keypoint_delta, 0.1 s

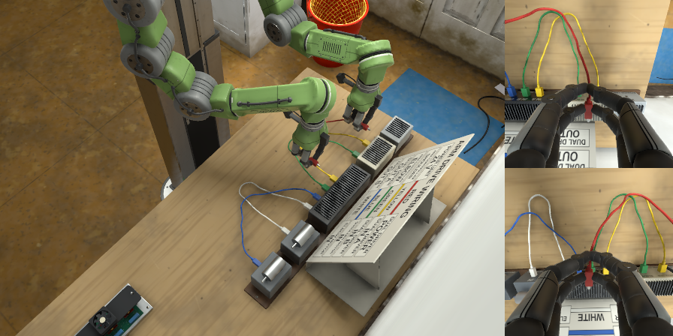R 119 1089 708, -1 100 0, 68 1 74, 0, tips 19 -2 147, 18 7 147, -18 11 146, -18 -11 146. L 269 1090 827, -1 100 -1, 68 1 73, 0, tips 18 2 146, 18 -7 148, -18 -11 146, -18 11 146. Base. Camera 1240, -3 85 52, 100 3 0

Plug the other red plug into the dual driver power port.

R497500499498499496504499503t500534474i500453461m500455465r500545466 L497499499501500500501500500t500467476i500548459m500545466r500456466 B506516509
